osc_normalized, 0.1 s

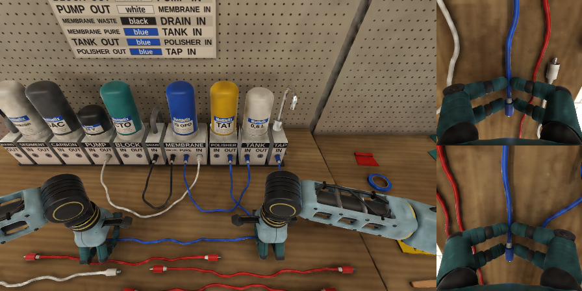R 339 -122 14, 0 0 -100, 100 2 0, 2, tips 19 -8 109, 19 10 109, -19 13 108, -19 -14 109. L 331 285 14, 0 0 -100, -100 -2 0, 2, tips 19 8 109, 19 -10 109, -19 -14 109, -19 13 109. Base. Head 0 45. Camera 134 1 569, 71 0 -71, 0 -100 0

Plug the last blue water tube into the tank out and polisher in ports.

[0.009, 0.000, 0.038, -0.001, 0.001, 0.035, 1.00, 0.000, 0.000, 0.000, 0.000, 0.000, 0.000, 0.000, 0.000, 0.000, 0.000, 0.000, 0.000, 0.003, -0.019, 0.037, 0.000, 0.001, -0.042, 1.00, 0.000, 0.000, 0.000, 0.000, 0.000, 0.000, 0.000, 0.000, 0.000, 0.000, 0.000, 0.000, 0.000, 0.000, 0.000, 0.000, 0.000]
